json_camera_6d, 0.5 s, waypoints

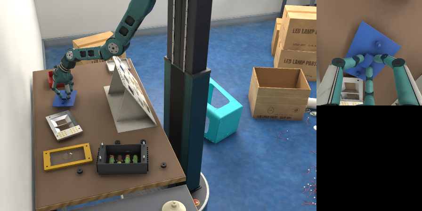R -482 -53 1908, -1 82 57, 100 -2 5, 30, tips 0 -25 152, 20 12 152, -20 11 152. Base. Camera 1117, 0 -81 -58
{"arm": {"position": [-0.482, -0.053, 1.908], "rotation": [-0.050, -0.566, 0.823, 0.999, -0.017, 0.049], "gripper": 0.030, "thumb": [0.000, -0.025, 0.152], "index": [0.020, 0.012, 0.152], "middle": [-0.020, 0.011, 0.152]}, "base": [0.000, 0.000, 0.000]}

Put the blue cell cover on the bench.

{"arm": {"position": [-0.485, -0.033, 1.926], "rotation": [-0.038, -0.571, 0.820, 0.999, -0.004, 0.044], "gripper": 0.015, "thumb": [0.000, -0.015, 0.149], "index": [0.017, 0.004, 0.149], "middle": [-0.017, 0.004, 0.150]}, "base": [0.000, 0.000, 0.000]}
